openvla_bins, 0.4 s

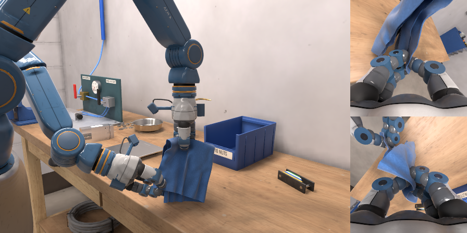R 23 68 719, 0 99 11, 4 -11 99, 0, tips 0 -7 111, 17 9 114, -17 9 114. L -40 155 669, 90 40 15, 34 -47 -81, 0, tips 0 9 112, 16 -8 115, -15 -8 114. Camera 385, 0 -97 -23

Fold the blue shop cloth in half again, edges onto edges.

128 128 128 128 128 128 0 128 128 128 128 128 128 128 128 128 125 127 129 128 128 128 0 128 128 128 128 128 128 128 128 128
